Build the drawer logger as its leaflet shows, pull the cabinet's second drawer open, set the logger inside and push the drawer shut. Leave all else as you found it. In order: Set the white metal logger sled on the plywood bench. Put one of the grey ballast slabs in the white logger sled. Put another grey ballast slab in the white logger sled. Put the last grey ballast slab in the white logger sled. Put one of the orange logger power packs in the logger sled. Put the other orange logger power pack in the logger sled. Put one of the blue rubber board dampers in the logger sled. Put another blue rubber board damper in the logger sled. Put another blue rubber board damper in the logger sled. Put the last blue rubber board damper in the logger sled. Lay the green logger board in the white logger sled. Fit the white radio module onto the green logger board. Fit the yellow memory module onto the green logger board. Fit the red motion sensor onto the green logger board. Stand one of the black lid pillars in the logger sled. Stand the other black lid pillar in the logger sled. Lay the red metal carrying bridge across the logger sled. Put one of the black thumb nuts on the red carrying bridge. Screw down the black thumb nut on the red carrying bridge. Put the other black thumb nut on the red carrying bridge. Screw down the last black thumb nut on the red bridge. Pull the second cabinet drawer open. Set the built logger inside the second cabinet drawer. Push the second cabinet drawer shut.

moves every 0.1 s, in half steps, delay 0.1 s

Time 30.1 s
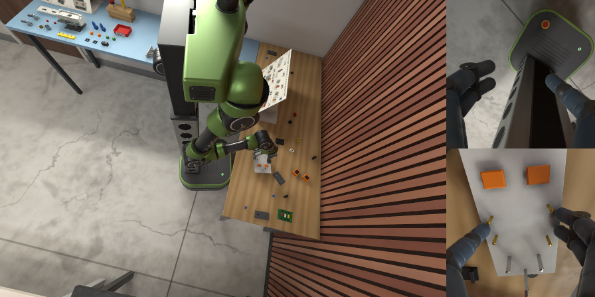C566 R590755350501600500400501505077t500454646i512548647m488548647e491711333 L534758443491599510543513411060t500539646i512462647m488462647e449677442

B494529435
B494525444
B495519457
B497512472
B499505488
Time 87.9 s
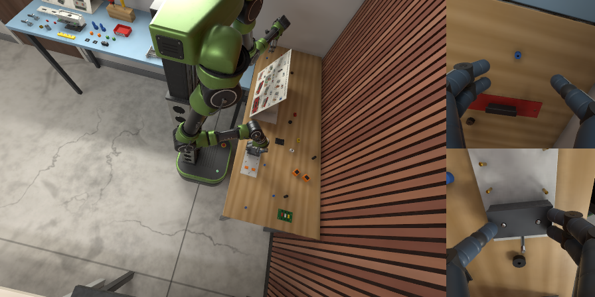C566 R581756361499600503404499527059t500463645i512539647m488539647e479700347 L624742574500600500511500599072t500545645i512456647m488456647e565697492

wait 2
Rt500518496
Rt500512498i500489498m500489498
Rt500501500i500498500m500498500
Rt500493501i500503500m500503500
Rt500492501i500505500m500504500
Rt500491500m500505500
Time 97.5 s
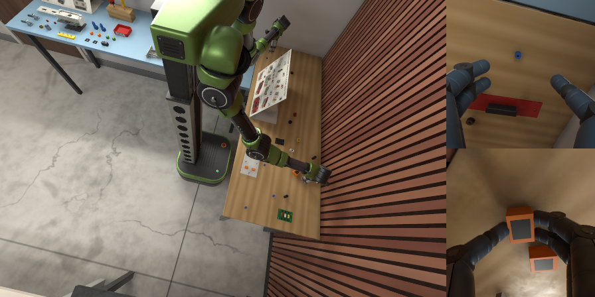C566 R660761321500600500419501441024t500480644i512521646m488521646e564689337 L624742574500600500511500599072t500545645i512456647m488456647e565697492

Ri500482494
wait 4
R498496500
hold
hold
R498498498
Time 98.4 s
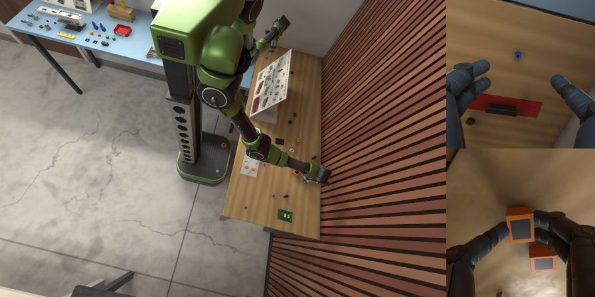C566 R660761321500600500419501441024t500480644i512521646m488521646e564690337 L624742574500600500511500599072t500545645i512456647m488456647e565697492

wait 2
R498490498
R498478498
R498466498
R498460498t500520492i500482493
R498468498
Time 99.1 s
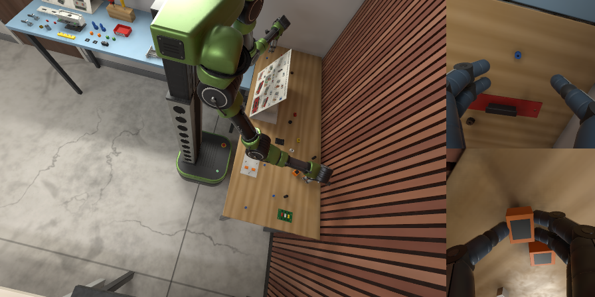C566 R660757321501600500419501441024t500479644i512521646m488521646e564690337 L624742574500600500511500599072t500545645i512456647m488456647e565697492

hold
hold
R498496498
hold
hold
R494502493491490498500
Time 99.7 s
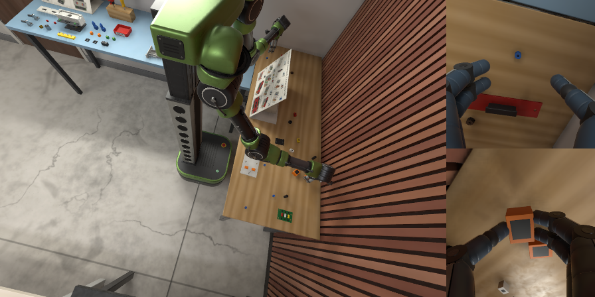C566 R660755321500600500419501441024t500479644i512520646m488521646e563690337 L624742574500600500511500599072t500545645i512456647m488456647e565697492

R489504486483478496500
R485508479468462495500
R481510471457450491500
R480508467449438491500
R478506468445430492500
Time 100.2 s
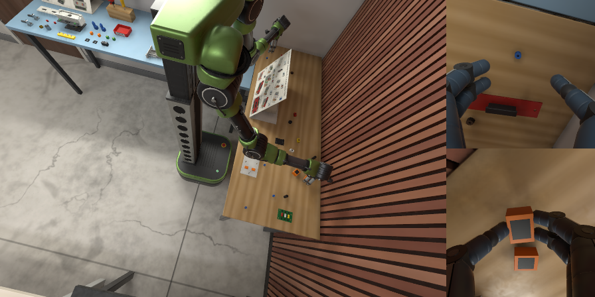C566 R658756317507598480437489423024t500479644i512520646m488521646e560693339 L624742574500600500511500599072t500545645i512456647m488456647e565697492

R481500471445426492500
R482496475445424494500
R483492481446422496500
R483490487446422498500
R483488496449420499500
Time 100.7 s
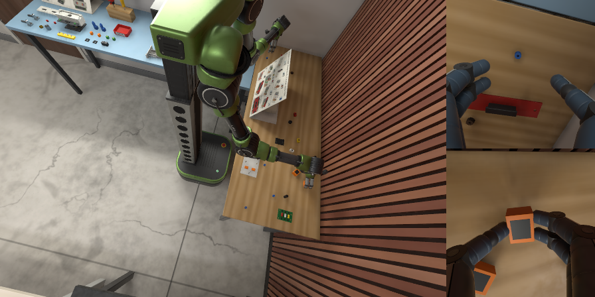C566 R655755311530584454481458411024t500479644i512520646m488520646e551698343 L624742574500600500511500599072t500545645i512456647m488456647e565697492

R482486502449420503500
R482486510450418505500
R479486515452418507500
R472486523453418510500
R467486528456418512500
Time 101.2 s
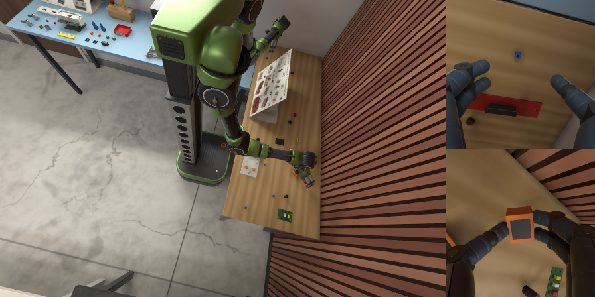C566 R652753313556568452529431434024t500479644i512520646m488520646e542702347 L624742574500600500511500599072t500545645i512456647m488456647e565697492

R462488533456418516500
R458490534457418518500
R451494538460418521500
R443496539461416525500
R435500539463418529500
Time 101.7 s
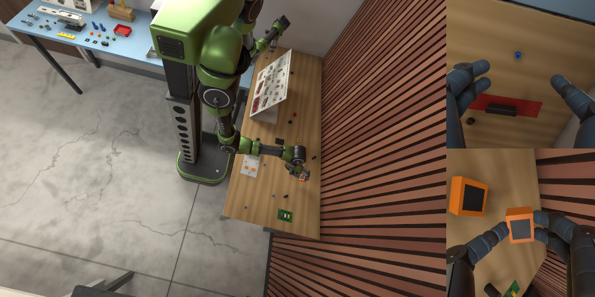C566 R644751321570565470563424484024t500479644i512520646m488520646e531705350 L624742574500600500511500599072t500545645i512456647m488456647e565697492

R427502539464418531500
R418502537467420534500
R407502535468420538500
R396500531468420542500
R388498529469422546500
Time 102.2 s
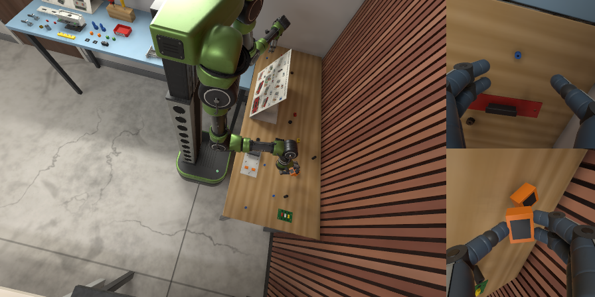C566 R630751329565575491573441535024t500479644i512520646m488520646e522706352 L624742574500600500511500599072t500545645i512456647m488456647e565697492

R378496523472422549500
R369496521474424551500
R361492513477426554500
R358486505478430558500
R358478499481434560500
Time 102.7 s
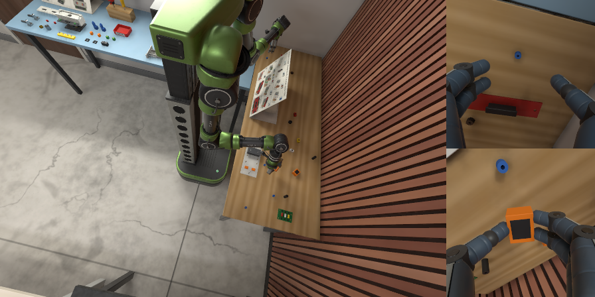C566 R601750333533594503553478582024t500479644i512520646m488520646e506706354 L624742574500600500511500599072t500545645i512456647m488456647e565697492

R366474495484442557500 L498498498
R388480494488454548500
R415490494492466537500
R446498496495480522500
hold
